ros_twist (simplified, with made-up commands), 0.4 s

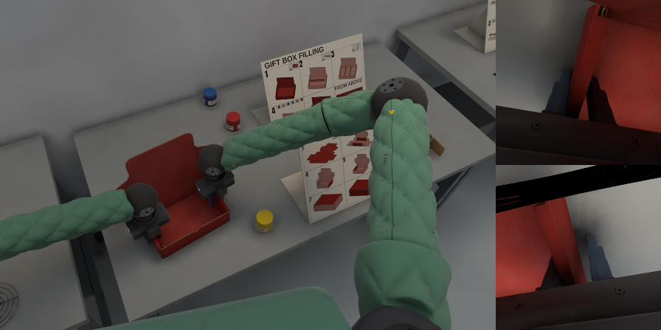R 712 -183 16, -1 0 -100, 26 -97 0, 23. L 649 35 15, 1 1 -100, 25 -97 0, 23. Base. Camera 66 -16 1076, 56 -23 -80, -34 -94 4

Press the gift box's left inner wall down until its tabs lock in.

right_twist: {linear: {x: -0.004, y: 0.000, z: 0.003}, angular: {x: 0.00, y: -0.01, z: 0.00}}
right_gripper: {position: 0.015}
left_twist: {linear: {x: -0.003, y: 0.000, z: 0.002}, angular: {x: 0.00, y: 0.00, z: 0.00}}
left_gripper: {position: 0.016}
cmd_vel: {linear: {x: 0.000, y: 0.000}, angular: {z: 0.000}}
